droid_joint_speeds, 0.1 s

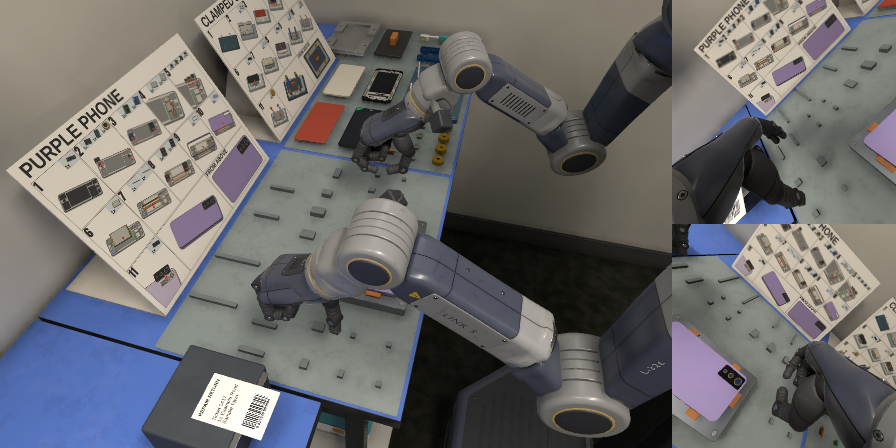R joints 26 23 -45 109 8 -89 17, 485 -122 92, -1 0 -100, 99 13 -1, 5, tips 17 32 106, 18 61 108, 7 44 71, -10 41 63, -22 39 57. L joints 1 22 3 102 8 -88 -13, 518 191 87, -1 0 -100, -98 19 1, 83, tips 15 2 125, 23 -96 126, 6 -96 126, -10 -40 66, -22 -39 60. Torso joints 580. Base. Camera 346 537 636, 23 -67 -71, -95 -30 -3

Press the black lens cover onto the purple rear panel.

[0.31, 0.13, 0.21, -0.08, 0.50, 0.01, -0.63, 0.86, -0.005, -0.039, -0.002, -0.008, 0.036, 0.003, 0.000, 0.000, 0.000, 0.000, 0.000, 0.000, 0.000, 0.000, 0.000, 0.11, 0.07, 0.04, 0.02, 0.19, -0.15, -0.28, 0.04, 0.000, 0.018, 0.000, 0.000, -0.018, 0.000, 0.000, -0.021, 0.000, 0.000, 0.000, 0.000, 0.000, 0.000, 0.000, 0.000, 0.000, 0.000, 0.00]
